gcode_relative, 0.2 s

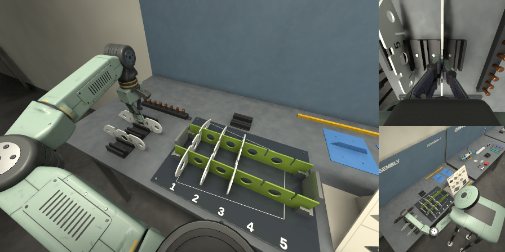R 640 355 63, 0 0 -100, 98 -20 0, 4. Base. Head 15 43. Camera 236 22 458, 70 19 -69, 26 -97 0

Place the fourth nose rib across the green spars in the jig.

G91 G1 X0.3 Y-0.5 Z27.0 A0.0 B0.0 C0.0 S0.0
